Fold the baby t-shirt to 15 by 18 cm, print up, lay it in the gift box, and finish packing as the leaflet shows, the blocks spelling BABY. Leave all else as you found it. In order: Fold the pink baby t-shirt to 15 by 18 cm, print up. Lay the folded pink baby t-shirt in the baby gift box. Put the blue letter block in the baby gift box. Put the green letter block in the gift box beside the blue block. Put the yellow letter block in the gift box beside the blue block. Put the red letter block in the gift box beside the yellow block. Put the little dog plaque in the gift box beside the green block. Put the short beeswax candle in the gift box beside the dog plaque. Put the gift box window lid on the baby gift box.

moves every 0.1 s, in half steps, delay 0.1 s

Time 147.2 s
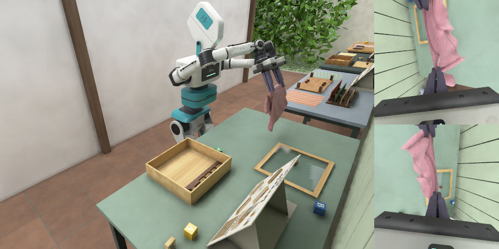C529 R621611544532586461551450430003e526563553 L648617580537586466435550556003e636597665

hold
L505502503
hold
hold
hold
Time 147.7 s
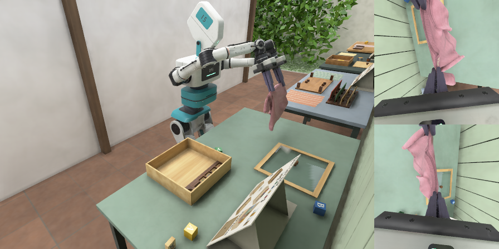C529 R621611544531587461551450430003e526564553 L648617581537586466435550557003e636596665

hold
hold
hold
hold
hold
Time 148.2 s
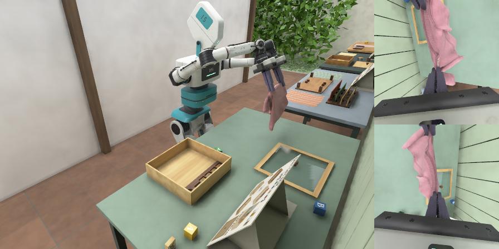C529 R621611544531587461551450430003e526564553 L648617581537586466435550557003e636596665

hold
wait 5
R501502496503498505500 L502504501505498503500
R505504497506494508500 L501508496510498509500e492480483
R505506497508494508500 L500510492512498509500e490476483
R505506497508494508500 L498508493510498509500e490480483
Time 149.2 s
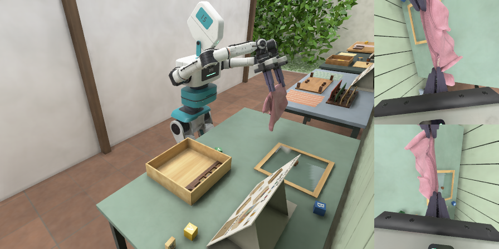C529 R622612544529590466556456430003e528565554 L648618579532590471432543560003e634593662

L499504498
R502500501
R500500500499500502500 L502502501
R500500500
hold
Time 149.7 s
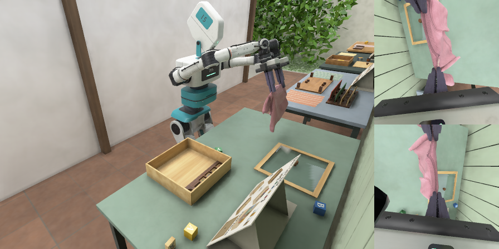C529 R622612544527591469559459430003e530566555 L648618579531591473431540560003e633592661

hold
hold
hold
hold
hold
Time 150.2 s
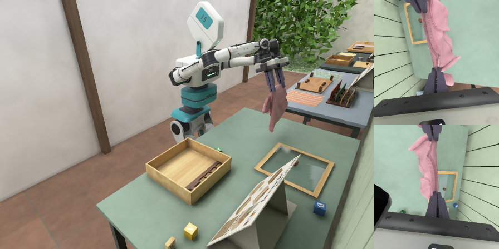C529 R622612544527591469559459430003e530566555 L648618579531591473431540560003e633592661

hold
hold
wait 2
R511506507498498499500 L511506507
R523514516 L523512516500498500500
R534520526498496499500 L535518524
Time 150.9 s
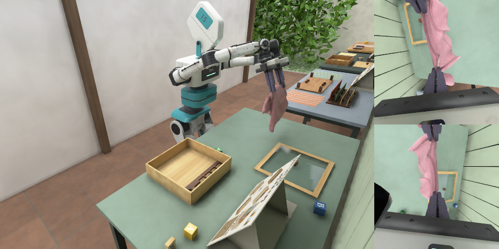C529 R624613545528591469559458431003e532567556 L649619580531591474431540560003e634593662

R541524532499494498500 L545522526499498498500
R547524533499492498500 L546524529
R551524534499492498500 L544526530499498498500
R552524537499494498500 L546526531
R548524536499494498500 L543528532
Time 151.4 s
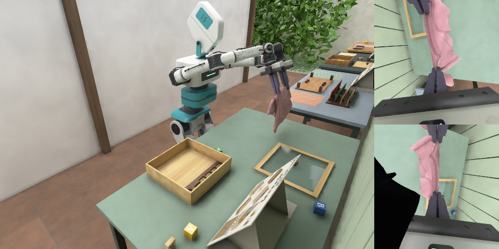C529 R636620554531590470562457435003e543573566 L661626588533591473430542558003e638598672

R537528531499494498500e524514533 L532530527499498498500
R522534527499494498500 L519532524
R502538523497496497500 L501536519499500498500
R482542520497498497500 L486540515497500497500
R470546519499500498500 L474544514
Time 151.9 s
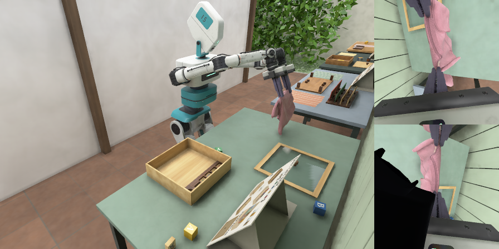C529 R642629562534589469564454439003e544576567 L666635594535589472431545557003e640605681

R462548517499500498500 L467544516499500498500
R461550514499500498500 L465546513499500498500
R461550512499500498500e479498470 L466546512499500498500e501518527
R461550512498500499500 L463544513499500498500
R461548514496500499500 L460542512497500497500
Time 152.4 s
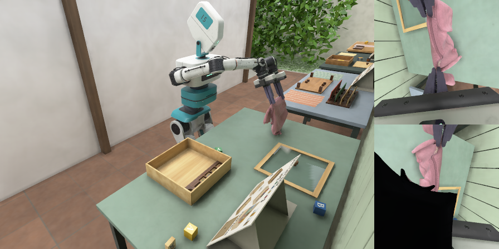C529 R632643566537587467562450440003e538576557 L657648598538587469432549555003e640611689

R459548514 L460542512
R458546511500500500500 L460540510
R456546511500500500500 L461542508500502500500
R453546512 L459542506
R454544510498500499500e487502486 L461542508498500499500
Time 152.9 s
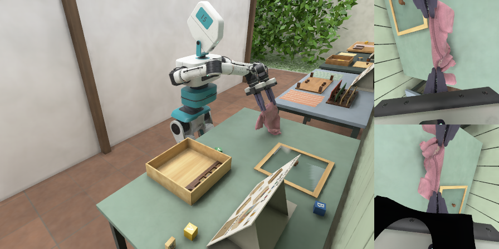C529 R620656570538586465562448441003e534578551 L646660601539586468433550555003e639617692

R456546509e490502489 L461542508
R458544509498500499500 L460542510501500498500
R458544511 L458542509
R457546513500500500500 L458542511
R457544513 L458540511498500499500
